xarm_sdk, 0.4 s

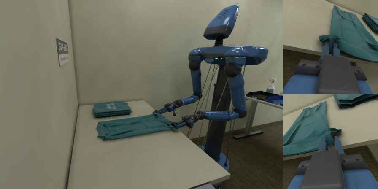R 471 -155 27, 95 3 -31, 0 -99 -11, 26. L 473 143 27, 95 -4 -31, 0 -99 11, 15. Base. Camera 1109 1026 571, -34 -90 -27, -94 34 3
right.set_servo_cartesian([470.8, -154.5, 27.0, -161.1, -70.9, -18.0])
right.set_gripper_position(237)
left.set_servo_cartesian([472.8, 143.3, 26.9, 160.9, -71.1, 17.9])
left.set_gripper_position(134)
base.move(0.0, 0.0, 0.0)

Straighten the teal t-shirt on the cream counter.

right.set_servo_cartesian([453.1, -158.6, 36.5, -163.9, -68.2, -14.9])
right.set_gripper_position(346)
left.set_servo_cartesian([454.7, 147.9, 36.2, 163.9, -68.5, 15.1])
left.set_gripper_position(342)
base.move(-0.1, 0.0, 0.0)
